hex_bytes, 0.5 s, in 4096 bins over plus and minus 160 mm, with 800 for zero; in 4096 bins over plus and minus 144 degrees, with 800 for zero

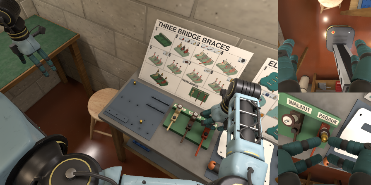R 303 609 290, 0 100 0, 99 0 -14, 9, tips 19 -13 109, 19 13 109, -19 12 109, -19 -12 109. L -392 506 500, 0 100 0, 86 0 -52, 112, tips 19 66 131, 19 -66 131, -19 -66 131, -19 66 131. Base. Camera 1553, 2 81 59, 100 -2 0

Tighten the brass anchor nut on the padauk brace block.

8848CF7FF8048024A4EA9800800800800800800800800800800800800800800800800800800000800800800800800800800800800800800800800800800
